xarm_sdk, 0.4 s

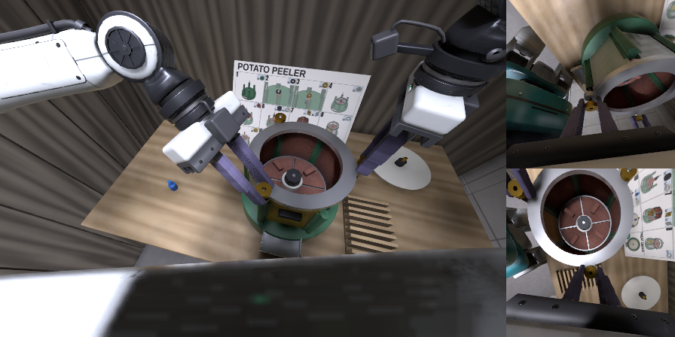R 333 -247 244, -1 0 -100, 82 -57 -1, 29. L 282 -27 239, -34 -55 -77, 85 -52 0, 28. Base. Head -3 56. Camera 141 -3 524, 56 -3 -83, -5 -100 0
right.set_servo_cartesian([332.7, -246.6, 244.4, -179.6, 0.0, 55.2])
right.set_gripper_position(190)
left.set_servo_cartesian([282.4, -26.8, 239.3, 179.8, 40.0, 58.3])
left.set_gripper_position(183)
base.move(0.0, 0.0, 0.0)
head.move(-3.0, 56.0)

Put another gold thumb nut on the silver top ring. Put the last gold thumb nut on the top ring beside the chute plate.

right.set_servo_cartesian([332.5, -247.6, 239.3, -179.7, 0.0, 55.2])
right.set_gripper_position(171)
left.set_servo_cartesian([282.3, -27.8, 237.2, 179.9, 40.0, 58.3])
left.set_gripper_position(164)
head.move(-2.9, 55.9)
